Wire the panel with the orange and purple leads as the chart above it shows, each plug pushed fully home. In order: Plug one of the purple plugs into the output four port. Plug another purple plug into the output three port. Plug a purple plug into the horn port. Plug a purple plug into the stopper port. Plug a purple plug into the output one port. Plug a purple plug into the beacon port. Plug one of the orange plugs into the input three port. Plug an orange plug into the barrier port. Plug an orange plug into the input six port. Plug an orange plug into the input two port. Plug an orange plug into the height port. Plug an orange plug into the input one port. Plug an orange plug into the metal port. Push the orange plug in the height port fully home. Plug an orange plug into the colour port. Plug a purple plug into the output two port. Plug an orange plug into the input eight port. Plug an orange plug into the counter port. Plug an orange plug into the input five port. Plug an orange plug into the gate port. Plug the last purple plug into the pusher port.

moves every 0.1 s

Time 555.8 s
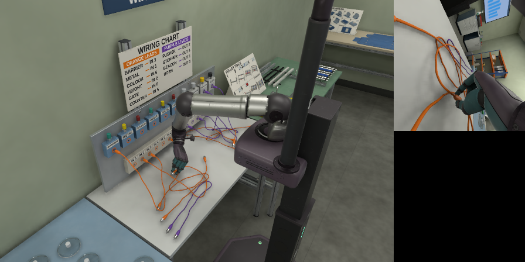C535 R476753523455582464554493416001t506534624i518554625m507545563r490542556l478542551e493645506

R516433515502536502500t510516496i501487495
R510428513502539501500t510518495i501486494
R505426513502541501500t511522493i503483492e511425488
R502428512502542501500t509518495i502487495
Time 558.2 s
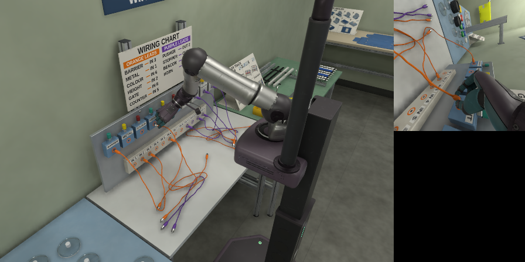C535 R456703551448580528452500412001t507534624i518555625m507545563r490543556l478542551e501599499

hold
hold
hold
hold
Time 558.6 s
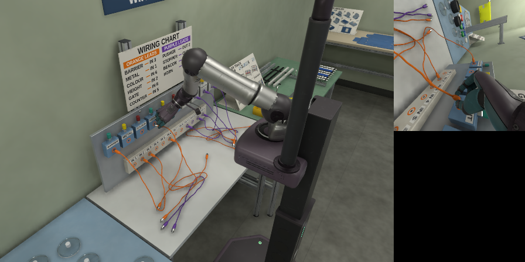C535 R456704551448580528452500412001t507534624i518555625m507545563r490543556l478542551e501599499

hold
hold
hold
hold
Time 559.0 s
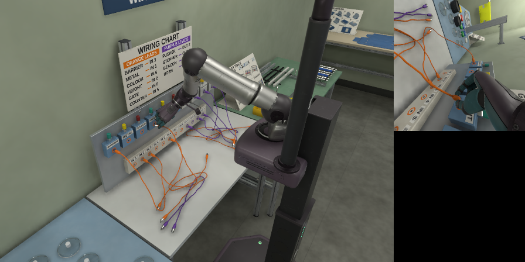C535 R456704551448580528452500412001t507535624i518555625m507545563r490543556l478542551e501599499

R504500505
R507500509
hold
R505500505
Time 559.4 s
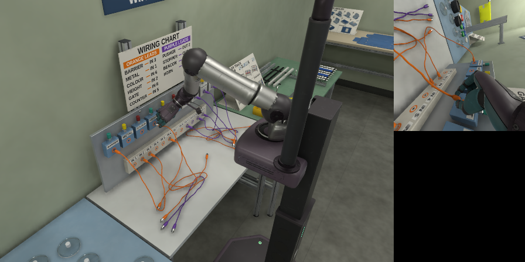C535 R457704553448580529452500412001t507535624i518555625m507545563r490543556l478542551e502600501

hold
hold
hold
hold
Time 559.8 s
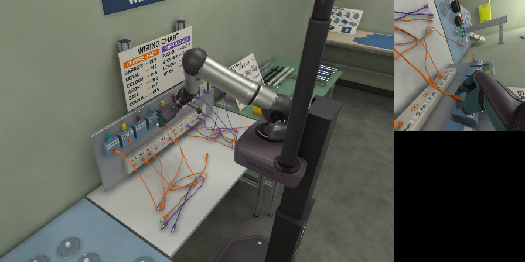C535 R457704553448580528452500412001t507535624i518555625m507545563r490543556l478542551e501600501

hold
hold
R500499499499505499500
R499498498499509498500
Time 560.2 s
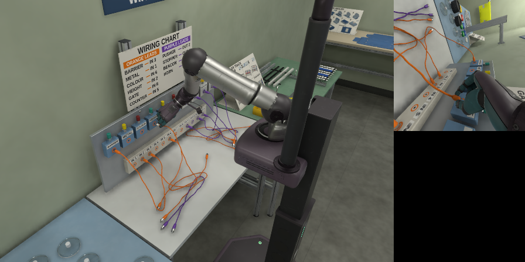C535 R457704553448580529451500413000t507535624i518555625m507545563r490543556l478542551e501600501

R498498497498513497500
R499498497498514497500
R499499496498514498500
R499498497499514498500e500495484
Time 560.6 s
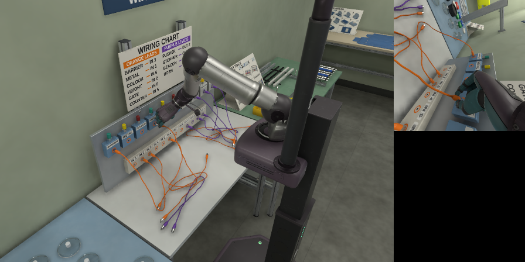C535 R457704552456583535438500421000t507535624i518555625m507545563r490543556l478542551e502597497

R499498496498514498500
R499498497498513498500
R500499497
R501499499500504499500
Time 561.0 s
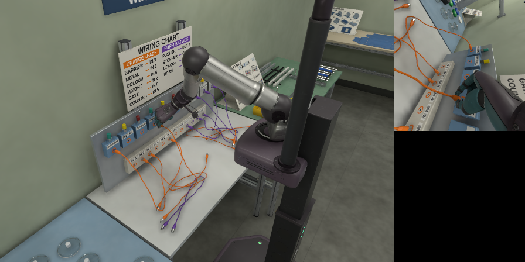C535 R456704551463585539427500431000t507535624i518555625m507545563r490543556l478542551e502595492

hold
Rt507514496
hold
hold
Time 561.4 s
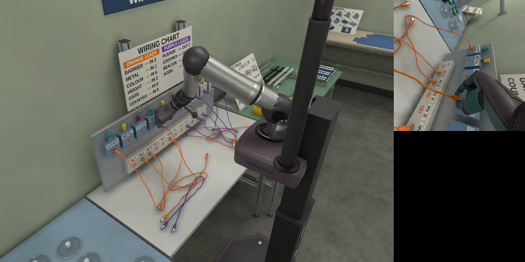C535 R456704551464585539427501432000t507535624i518555625m507545563r490543556l478542551e502595491

R500499499499504500500
R499499498499507499500
R499498497498509498500
R499498498499509498500
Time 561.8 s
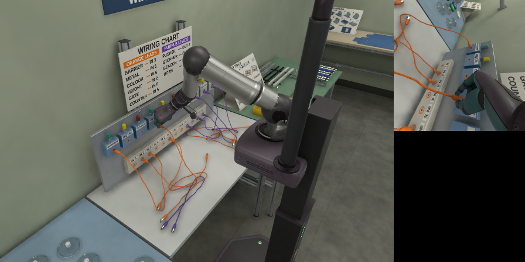C535 R456703551468585541423501437000t507535624i518555625m507545563r490543556l478542551e503594490

R500498499499507499500
hold
R502499500
hold
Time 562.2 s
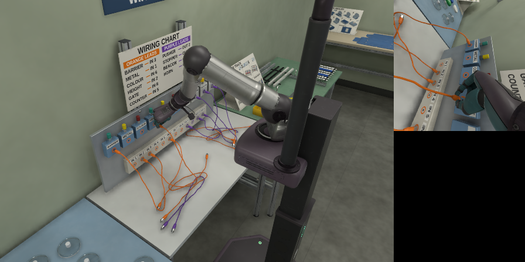C535 R455703550471586542419501441000t507535624i518555625m507545563r490543556l478542551e503593488

hold
R500498500499501499500
R499498500499503498500
R497498502
R496499504
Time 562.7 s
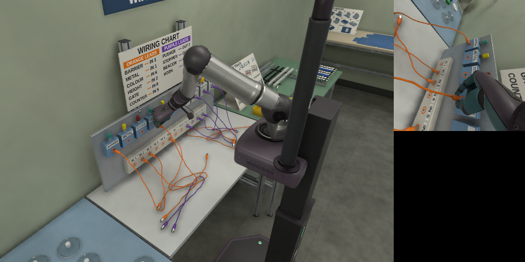C535 R455703550473587542418502443000t507535624i518555625m507545563r490543556l478542551e503593488

R495499505
R495499506
R495498506
R496498506t506517495i501484493
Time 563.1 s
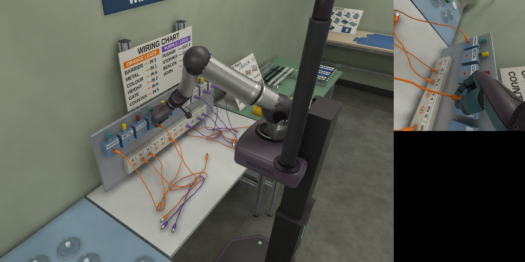C535 R453703552474587541418502443001t508534624i518554625m507545563r490543556l478542551e503594488

R496499506t507520494i502482492
R496501507t507524492i503480491
R495501506t507528489i504478489
R494500505t508532487i505477488
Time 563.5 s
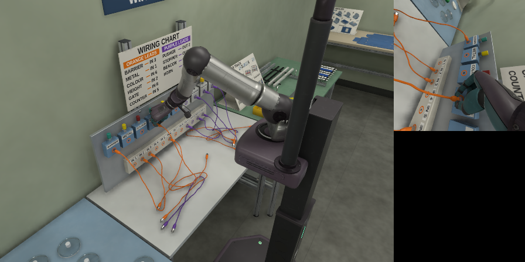C535 R452703552474587541418502443001t508532624i518552624m507545563r490543556l478542551e503595489

R494498506t508535485i504475486
R494498507
Rt508534486
R496500506500500501500t508533486
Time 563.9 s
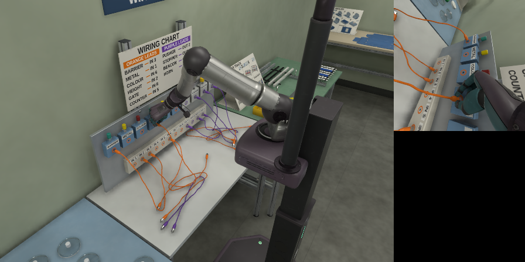C535 R451703553474587541417502444001t508533624i518552624m507545563r490543556l478542551e503595489

R496500505
hold
R498499503
R500499502
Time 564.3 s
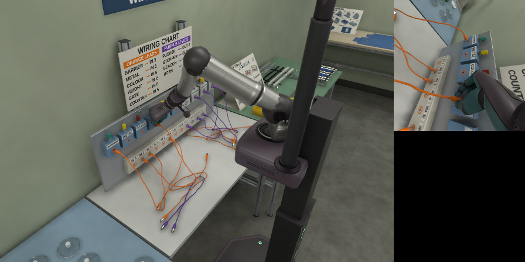C535 R451703553474587541417502444000t508533624i518551624m507545563r490543556l478542551e503595490

R501499502
Rt508534485
hold
R500499502
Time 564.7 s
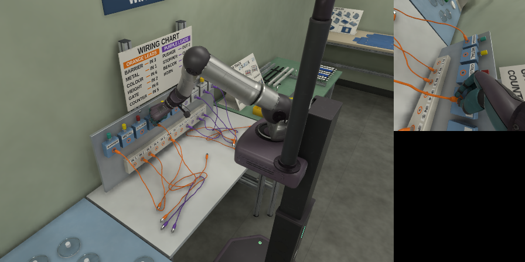C535 R451702553473587541417501444000t507550618i518544621m507545563r490543556l478542551e503594489

Rt513526489
Rt508505499i501491496
Rt507500501i500497499m500499501r500500501l501500501
Rt507496503i499502501m500499502r500500502l501499502
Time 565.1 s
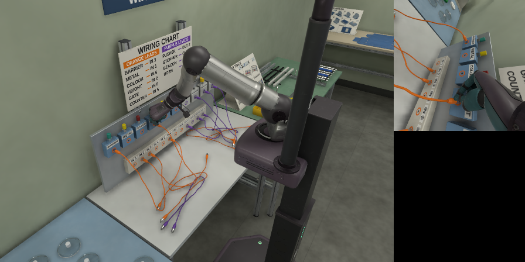C535 R451702552473587541418501443000t509552618i519541620m507545563r490543556l478542551e503594489

Rt507492504i499507503m500499504r500499503l501499503
Rt507492504i499507503m500499505r500499504l500499503
Rt505482506i497519505m499499510r500498508l501498507
Rt504478506i496523505
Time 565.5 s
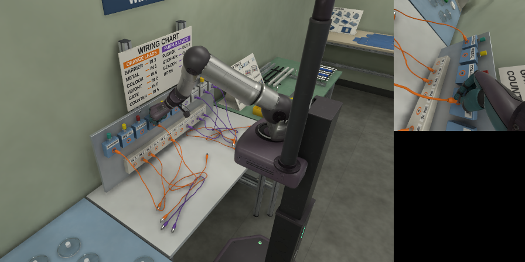C535 R451702553473587541417501444000t508548620i518546621m506543571r490540563l479539557e503594489

Rr500499505l500499504
Rt505481505r500500503
Rt507481504
Rt508479504i500502500
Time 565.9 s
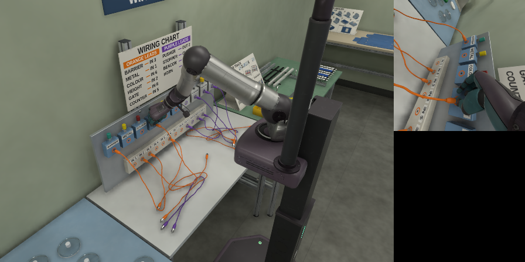C535 R451702553473587541418501443004t512535622i515564625m506544575r490540567l479539559e503594489

R505504503t509477505r500500499
Rt503493501r500500499
Rt499503500
R503502501t497507499
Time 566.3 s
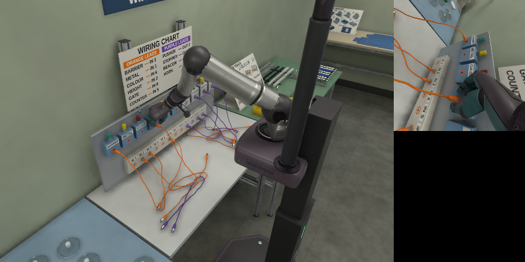C535 R451702553473587541418501443016t517524625i515565625m506544575r490540567l479539559e503594490

R504501500
R509497496r500500499e501497493
R515490491
R525481482
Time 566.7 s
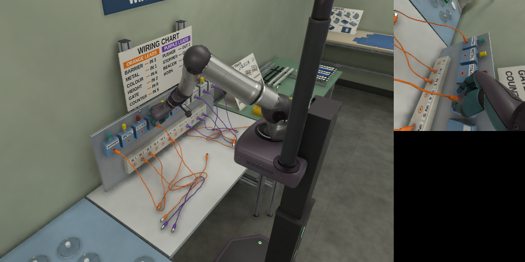C535 R454700551473587541417502444012t515528624i515565625m506544575r490540566l478539559e504593488

R534476473
R546478464
R555485457500499500500e527468475
R553499449500491500500e519480481
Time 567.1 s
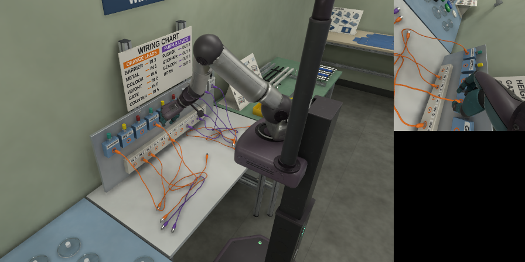C535 R469694539473587541418501443012t515528624i515565625m506544575r490540566l478539559e512582481

R545512444500480501500e506495489
R529524444500469502500e490511500
R515531446499462502500e479524506
R504534449499459503500e473532508
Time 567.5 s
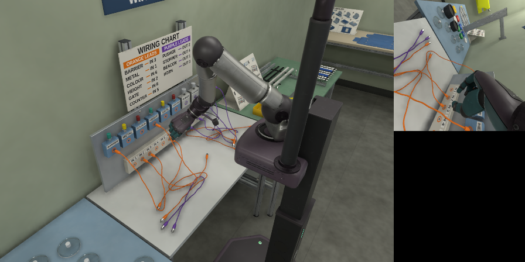C535 R478701520458586530442500418012t515528624i515565625m506544575r490540566l478539559e511582478

R499535451498457503500e472536506
R497534452498457503500e474537503
R496532454497457502500e477537500
R493531457497457502500e479537497
